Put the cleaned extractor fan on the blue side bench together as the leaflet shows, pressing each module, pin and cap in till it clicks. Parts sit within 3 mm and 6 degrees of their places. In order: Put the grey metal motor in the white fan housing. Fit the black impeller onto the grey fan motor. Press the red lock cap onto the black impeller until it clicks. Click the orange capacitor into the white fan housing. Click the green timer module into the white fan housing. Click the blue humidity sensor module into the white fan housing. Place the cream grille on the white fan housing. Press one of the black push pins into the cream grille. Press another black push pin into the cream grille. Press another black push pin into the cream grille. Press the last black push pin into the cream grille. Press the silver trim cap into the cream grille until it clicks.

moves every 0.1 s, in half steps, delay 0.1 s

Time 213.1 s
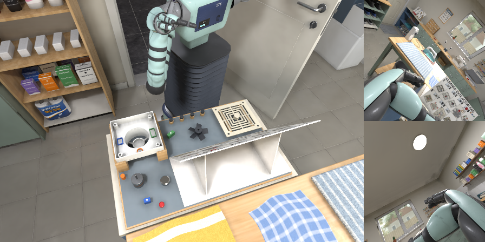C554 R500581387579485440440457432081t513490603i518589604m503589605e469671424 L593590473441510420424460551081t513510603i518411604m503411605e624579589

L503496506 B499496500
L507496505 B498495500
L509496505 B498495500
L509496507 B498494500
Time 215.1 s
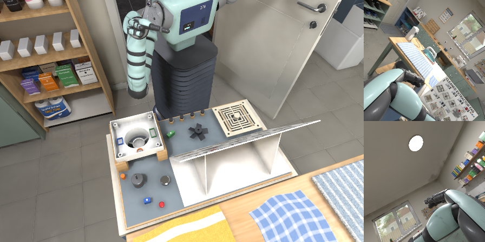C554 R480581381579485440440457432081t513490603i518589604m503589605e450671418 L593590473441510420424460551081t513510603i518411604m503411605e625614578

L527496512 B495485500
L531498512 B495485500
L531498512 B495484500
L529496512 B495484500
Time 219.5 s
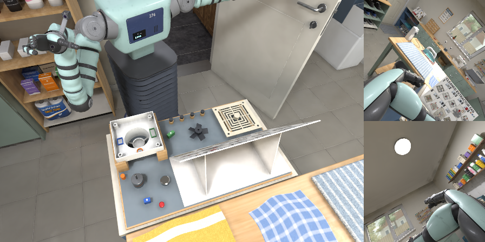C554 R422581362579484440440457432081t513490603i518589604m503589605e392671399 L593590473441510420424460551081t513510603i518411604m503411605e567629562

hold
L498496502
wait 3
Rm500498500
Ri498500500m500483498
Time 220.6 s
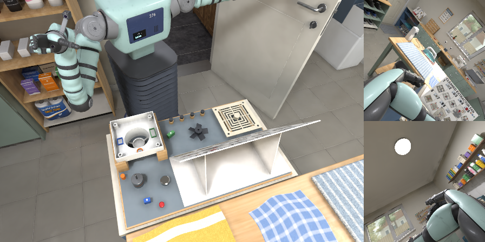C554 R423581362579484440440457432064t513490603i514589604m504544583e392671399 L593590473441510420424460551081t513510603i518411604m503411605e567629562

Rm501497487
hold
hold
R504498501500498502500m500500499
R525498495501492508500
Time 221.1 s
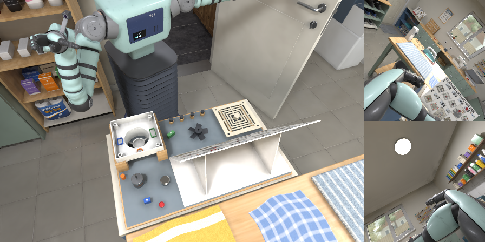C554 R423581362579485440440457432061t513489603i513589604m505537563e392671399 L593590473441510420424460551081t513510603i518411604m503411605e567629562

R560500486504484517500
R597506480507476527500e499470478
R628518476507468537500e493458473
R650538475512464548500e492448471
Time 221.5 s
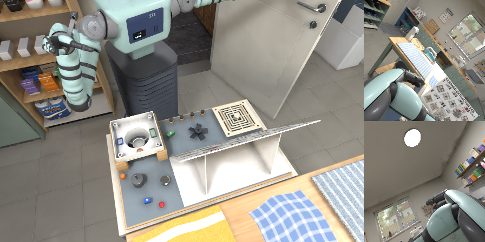C554 R440583359588500452458451424061t513489603i513589604m505537562e392665395 L593590473441510420424460551081t513510603i518411604m503411605e567629562

R659564474515462556500e492438469
R651594469518464563500e488432470
R628622460524472566500e484426472
R591644449528480566500e479420475
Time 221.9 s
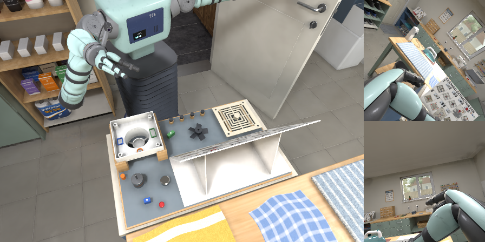C554 R471597354590537475496451413061t513489603i513589604m505537562e391655390 L593590473441510420424460551081t513510603i518411604m503411605e567629562

R545656435530490564500e476422481
R496652421528500560500e473426488
R453640411528510552500e477430493
R421620411525518544500e474438499
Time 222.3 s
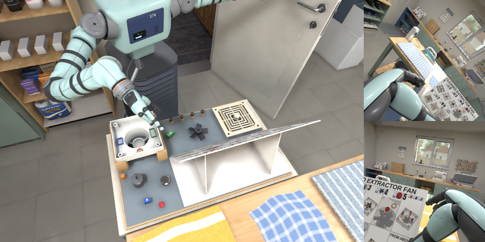C554 R482632341563577494521475405061t513489603i513589604m505537562e386639386 L594590473441510420424460551081t513510603i518411604m503411605e567629562

R402596419521522537500e478448501
R400570431516522528500e484460502
R412548446512518520500e488472502
R434528465506514513500e492480501
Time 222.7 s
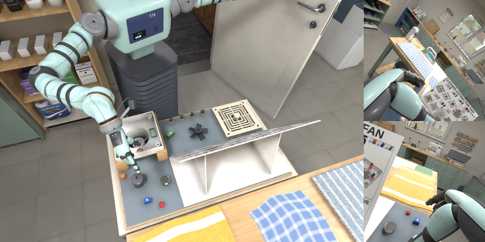C554 R463655323540592501511496401061t513489603i513589604m505537562e380627386 L593590473441510420424460551081t513510603i518411604m503411605e567629562

R464512483503508508500e498488500
hold
hold
hold
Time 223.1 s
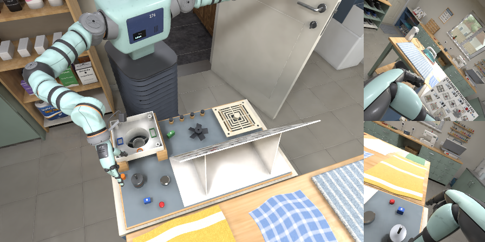C554 R454659318534594502505500400061t513489603i513589604m505537562e378624387 L593590473441510420424460551081t513510603i518411604m503411605e567629562

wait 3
R498496502
hold
hold
R484500496
R477510493t500503501i500498501
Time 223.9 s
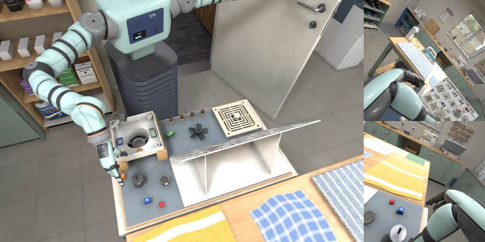C554 R454659318534594502505500400061t513489603i513589604m505537562e378624387 L593590473441510420424460551081t513510603i518411604m503411605e567629562

R486534498500500498500t500508501i500492501
R501554504t500511501i500489501
R511550507t500512500i500488500
R513532508t500504501i500497500
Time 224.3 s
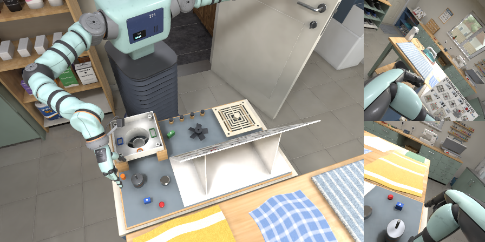C554 R452668318534594502505500400047t513498605i513579606m505537562e377628387 L593590473441510420424460551081t513510603i518411604m503411605e567629562

R507514505t500520500i500483500m500500498
Rt500502500i500498500m499500500
Rt501515499i501485499m500500499
Rt500494499i500507499m500500501
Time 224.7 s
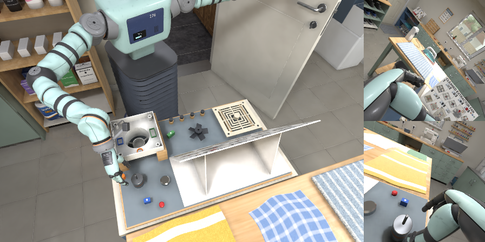C554 R454671318534594502505500400030t513510605i513568606m505537562e378629387 L593590473441510420424460551081t513510603i518411604m503411605e567629562

R500500502
R506510503
R514522504498500500500
R518530504t500498500
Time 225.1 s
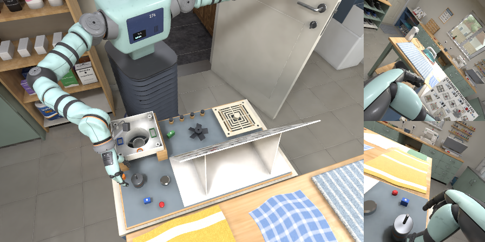C554 R454672318534594502505500400036t513506605i513573606m505537562e378630387 L593590473441510420424460551081t513510603i518411604m503411605e567629562

R518532502
R518528502
R514522504t500503500i500497500
R506512503t500505500i500495500
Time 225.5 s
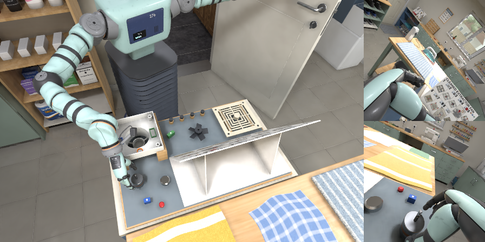C554 R458680319534594501505500400038t513504605i513574605m505537562e382634386 L593590473441510420424460551081t513510603i518411604m503411605e567629562

R500504502
R500500502t500504500i500495500
Rt500504500i500495500
Ri500495500
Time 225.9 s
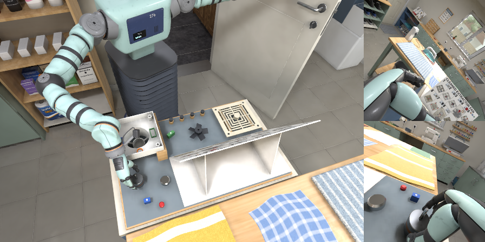C554 R460682319535594501505499400031t513509605i513569605m505537562e383636386 L593590473441510420424460551081t513510603i518411604m503411605e567629562

Rt500504500i500495500
Rt500504500i500495500
Rt500504500i499500500
R498496502t500504500i500501500
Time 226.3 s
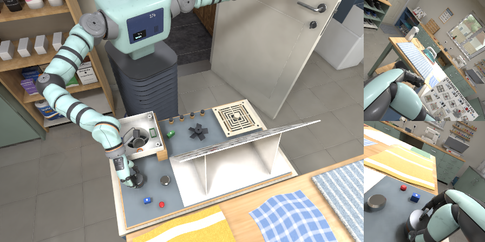C554 R460682319535594501505499400024t513514605i513564606m505537562e383636386 L593590473441510420424460551081t513510603i518411604m503411605e567629562

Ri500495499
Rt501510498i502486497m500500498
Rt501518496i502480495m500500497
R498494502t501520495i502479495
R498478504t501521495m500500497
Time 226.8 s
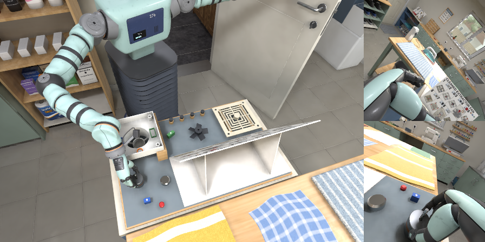C554 R460682319534594501505499400022t513515604i513563605m505537561e383636386 L593590473441510420424460551081t513510603i518411604m503411605e567629562

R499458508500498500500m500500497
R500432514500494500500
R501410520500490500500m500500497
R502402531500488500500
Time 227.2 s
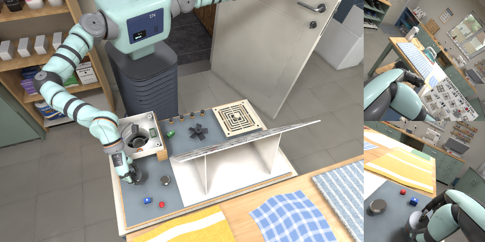C554 R460674320534594502507499400021t512516604i512562605m505537557e381632386 L593590473441510420424460551081t513510603i518411604m503411605e567629562

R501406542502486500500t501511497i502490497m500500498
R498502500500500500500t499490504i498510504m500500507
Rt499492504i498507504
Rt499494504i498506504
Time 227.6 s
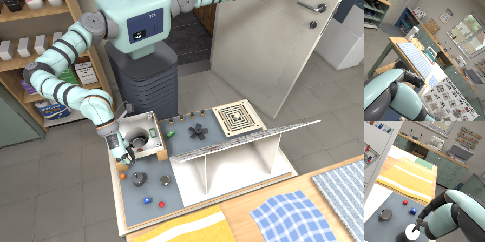C554 R460661325534594503512499401000t514534601i515545602m505536556e379626386 L593590473441510420424460551081t513510603i518411604m503411605e567629562

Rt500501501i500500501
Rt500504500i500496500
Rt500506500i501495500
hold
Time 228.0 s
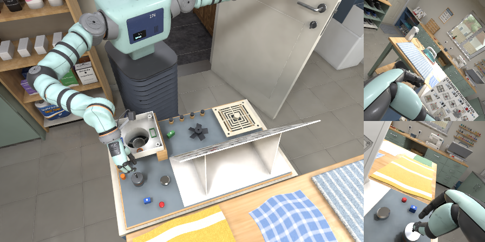C554 R460664323534594503511499401002t513529604i513550605m505537562e380628386 L593590473441510420424460551081t513510603i518411604m503411605e567629562

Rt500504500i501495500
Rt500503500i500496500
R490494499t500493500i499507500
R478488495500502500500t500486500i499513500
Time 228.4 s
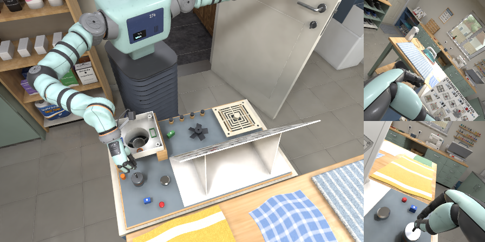C554 R460664323534594503511499401000t513534605i514545606m505537562e379627386 L593590473441510420424460551081t513510603i518411604m503411605e567629562

R467498490500504500500t500481500i499519500
R460520485500508500500t500480500i500520500
R469532488t500482500i500518500
R491528495502504500500
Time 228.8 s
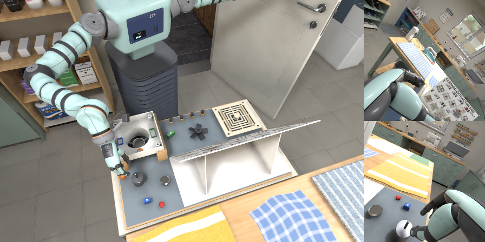C554 R454665321534594502508499400020t513517605i513563606m505537562e376627387 L593590473441510420424460551081t513510603i518411604m503411605e567629562

R502518500i500506499
R502506502
hold
hold
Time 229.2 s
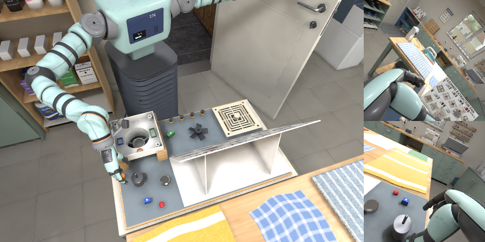C554 R453670320534594502506500400038t513505605i513574605m505537562e377629387 L593590473441510420424460551081t513510603i518411604m503411605e567629562

R500498502
R506510501
R514524500
R520534501498498500500
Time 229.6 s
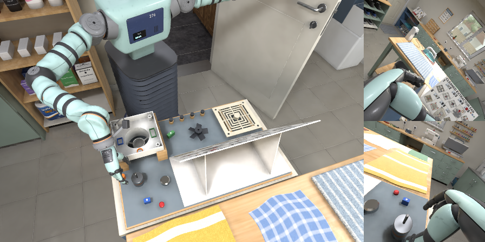C554 R454671320534594502506500400038t513504605i513574605m505537562e377630387 L593590473441510420424460551081t513510603i518411604m503411605e567629562

R520538503
R518532502
R512524502t500502500i500496501
R508514503t500504500i500494501
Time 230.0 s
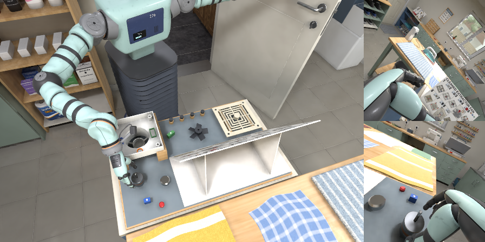C554 R458679320534594502507500400038t513504605i513574605m505537562e381635386 L593590473441510420424460551081t513510603i518411604m503411605e567629562

R502504502i500494500
Rt500503500
Rt500503500i500496500
Rt500503500i500495500
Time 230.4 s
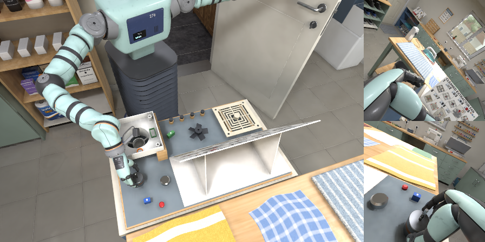C554 R460681320534594502507499400031t513508605i513568605m505537562e382636386 L593590473441510420424460551081t513510603i518411604m503411605e567629562

Rt500503500
Rt500504500i500495500
Rt500504500i500499500
Rt500504500
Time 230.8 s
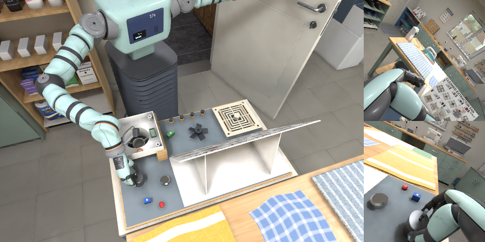C554 R460681320534594502507499400025t513513605i513564606m505537562e382636386 L593590473441510420424460551081t513510603i518411604m503411605e567629562

Rt500505500
Rt500501500i500497500
Rt500510498i501487497m500500499
Rt501520495i502477494m500500497
R500498502t502527492i503472491
Rm500500497
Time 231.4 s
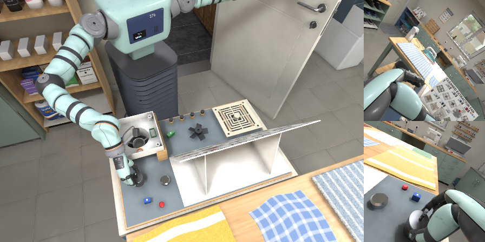C554 R460682320534594502507499400022t513515605i513562605m505537561e382636386 L593590473441510420424460551081t513510603i518411604m503411605e567629562

Rt503527492i505472491m500500497
Rt502527492
Rm500500497
hold
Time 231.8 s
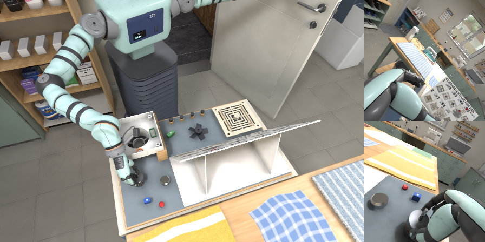C554 R460682320534594502507500400021t512516604i518562606m505537557e382636386 L593590473441510420424460551081t513510603i518411604m503411605e567629562

R498494502
R498480502t505527492m500500498
R500458502500498498500
R499430508500496498500t508527492m500500498
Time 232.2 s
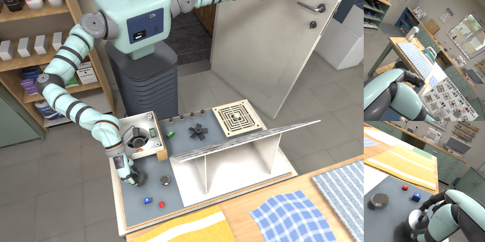C554 R460679320534594502507500400021t510516604i519562606m505537555e382634386 L593590473441510420424460551081t513510603i518411604m503411605e567629562

R498408518500492500500
R498400530500488500500
R497402542500488500500t507527492m500501499
R492416561500486500500
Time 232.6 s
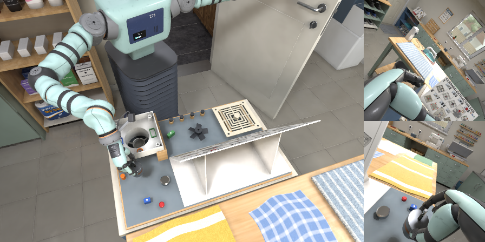C554 R460661325534594504513499401021t512516605i519562606m505537553e378625387 L593590473441510420424460551081t513510603i518411604m503411605e567629562

R488436579502484500500
R484466593502484500500e448462526
R481496600502486500500t506528491
R484528595502488500500
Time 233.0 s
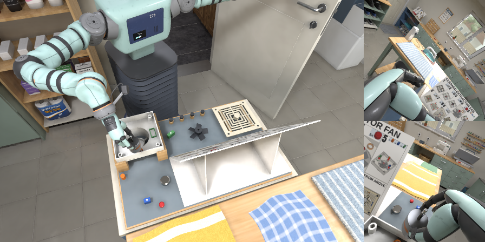C554 R458650340534594507523499403022t515515605i519561606m505538553e370619391 L593590473441510420424460551081t513510603i518411604m503411605e567629562

R488552579502488500500
R491562553502490500500
R494562528
R498550512502498498500
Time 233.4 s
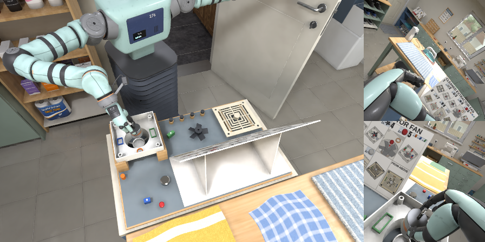C554 R456660356533594509531499405022t518515605i518562606m505538553e362617395 L593590473441510420424460551081t513510603i518411604m503411605e567629562

R499536504
R498518504
hold
hold
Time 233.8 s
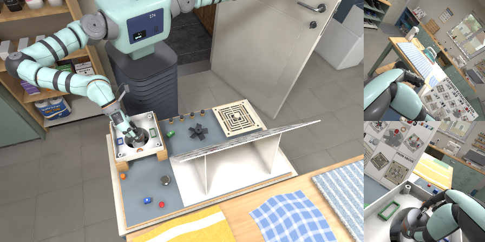C554 R456669357533594511531500405022t518515605i518562606m505538553e361621395 L593590473441510420424460551081t513510603i518411604m503411605e567629562

hold
R496502499497500506500
R492508497496500512500
R494514497497500510500
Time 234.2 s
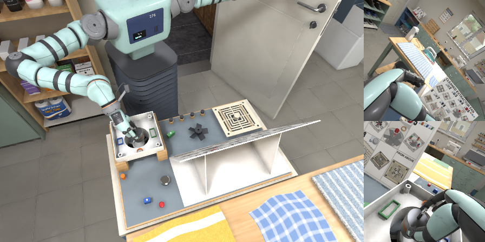C554 R455670358532594510531500405022t518515605i518562606m505538553e362621395 L593590473441510420424460551081t513510603i518411604m503411605e567629562

R496520499497500506500
R496520501
R496518501
R498516502
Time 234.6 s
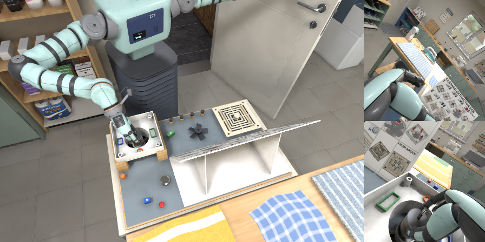C554 R454674357527596508531500405022t518515605i518562606m505538553e363623394 L593590473441510420424460551081t513510603i518411604m503411605e567629562

R498512502
R498510502498500500500
R498512502
R498510502
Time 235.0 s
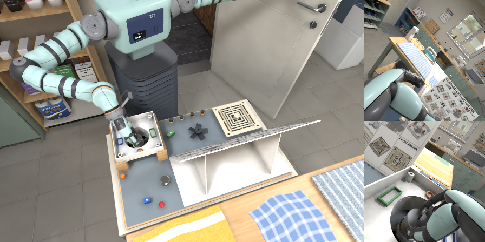C554 R454678357526596508532499405022t518515605i518562606m505538553e363625394 L593590473441510420424460551081t513510603i518411604m503411605e567629562

R498508502
hold
hold
hold
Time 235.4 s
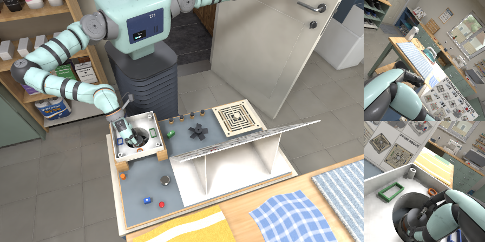C554 R454681357527596508531499405022t518516605i518562606m505538553e363627394 L593590473441510420424460551081t513510603i518411604m503411605e567629562

Rt502514497i498483496
Rt500499500i500499500
Ri501501500
Rt499499500i501502500
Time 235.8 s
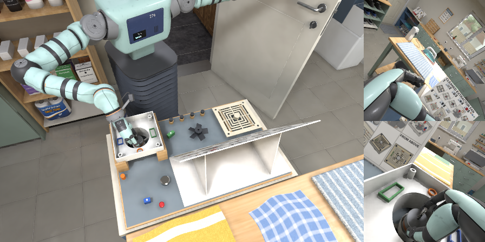C554 R454681357527596508531499405024t518514605i518563606m505538553e363627394 L593590473441510420424460551081t513510603i518411604m503411605e567629562

Rt500499500i501502500
Rt500498500i501502500
Rt498494500i498506500m500499504
R500492500t496496500i496505500m500500505
R500478500t496498500i496503500m500500505
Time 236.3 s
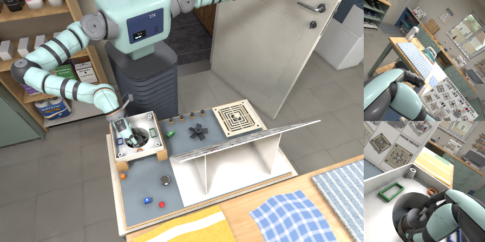C554 R454680357527596508531499405030t517510605i518568606m505537555e363627394 L593590473441510420424460551081t513510603i518411604m503411605e567629562

R498464502t497500500i496500500m500500505
R498452502m500499504
R500446502m500499504
R508444503502498498500t499501500
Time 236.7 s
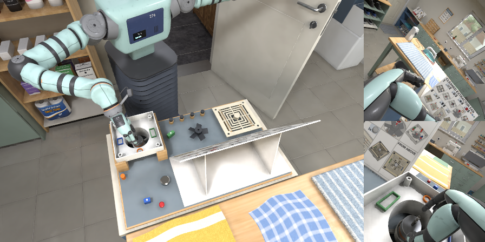C554 R454672357527596508531499405031t514509605i513569606m505537561e363623394 L593590473441510420424460551081t513510603i518411604m503411605e567629562

R522444505502496496500
R550448506503492494500
R577460510505488491500
R595480512508484487500
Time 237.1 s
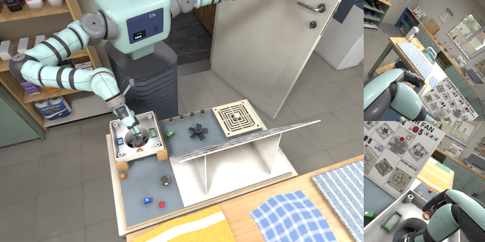C554 R465661358530595512537500407031t513510605i513569606m505536562e370623390 L593590473441510420424460551081t513510603i518411604m503411605e567629562

R601498513510484483500
R599514513509482481500
R595526514509482481500
R590538518509482481500
